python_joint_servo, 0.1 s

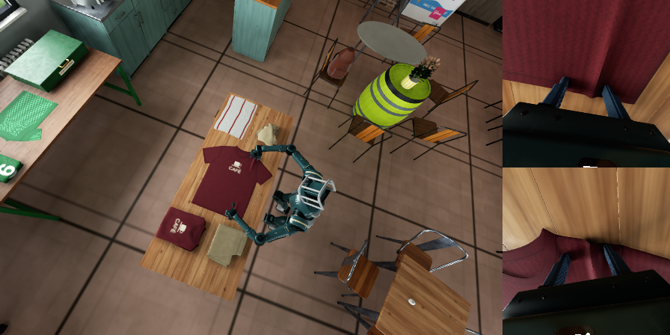R joints 81 37 -89 63 -94 82 -67, 583 -284 794, 1 1 -100, -100 -5 -1, 64. L joints 88 47 -102 72 93 -77 -62, 550 340 795, 0 0 -100, -100 -5 0, 64. Torso joints 305. Base. Camera 549 603 2724, 1 -37 -93, -91 -39 15
right.servo_j([1.416, 0.645, -1.555, 1.100, -1.640, 1.438, -1.167])
right.gripper.move(0.064)
left.servo_j([1.541, 0.820, -1.783, 1.251, 1.624, -1.340, -1.090])
left.gripper.move(0.064)
torso.move(0.305)
base.move(0.000, 0.000, 0.000)

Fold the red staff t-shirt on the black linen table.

right.servo_j([1.411, 0.639, -1.560, 1.092, -1.644, 1.436, -1.168])
right.gripper.move(0.057)
left.servo_j([1.533, 0.817, -1.785, 1.246, 1.622, -1.331, -1.091])
left.gripper.move(0.057)
